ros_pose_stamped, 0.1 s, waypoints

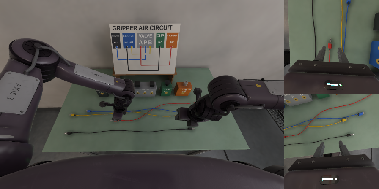R 336 -200 194, 24 4 -97, -6 -100 -6, 48. L 404 163 64, 1 34 -94, 100 -3 0, 40. Base. Head 0 56. Camera 127 -2 709, 56 0 -83, 0 -100 0
right_pose: {position: {x: 0.3362, y: -0.2004, z: 0.1943}, orientation: {x: -0.992, y: 0.036, z: -0.121, w: 0.026}}
right_gripper: {position: 0.0482}
left_pose: {position: {x: 0.4038, y: 0.1628, z: 0.0639}, orientation: {x: -0.706, y: -0.687, z: -0.125, w: 0.121}}
left_gripper: {position: 0.0405}
base: {forward: 0.0000, left: 0.0000, turn_left: 0.000}
head: {pan: 0.000, tilt: 0.969}

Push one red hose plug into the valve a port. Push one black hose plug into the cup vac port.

right_pose: {position: {x: 0.3446, y: -0.2248, z: 0.1644}, orientation: {x: -0.956, y: 0.258, z: -0.140, w: -0.013}}
right_gripper: {position: 0.0432}
left_pose: {position: {x: 0.4049, y: 0.1631, z: 0.0638}, orientation: {x: -0.705, y: -0.688, z: -0.121, w: 0.120}}
left_gripper: {position: 0.0361}
base: {forward: -0.0002, left: -0.0001, turn_left: 0.000}
head: {pan: 0.007, tilt: 0.968}
